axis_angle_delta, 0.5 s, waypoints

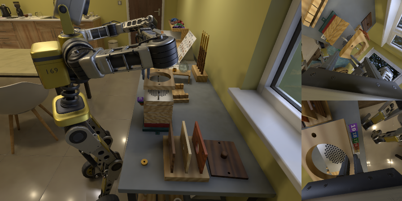R 340 -141 281, 0 0 -100, -87 50 0, 13. L 460 -27 357, -23 -69 -68, 13 -72 68, 75. Base. Camera -11 -851 653, 39 74 -55, 88 -47 0

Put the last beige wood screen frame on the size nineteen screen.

right position: 0.0 0.0 -0.5; rotation: -0.48 -0.87 -0.11 0.3; gripper: 0.0
left position: 0.0 0.0 0.0
base: 0.0 0.0 0.0
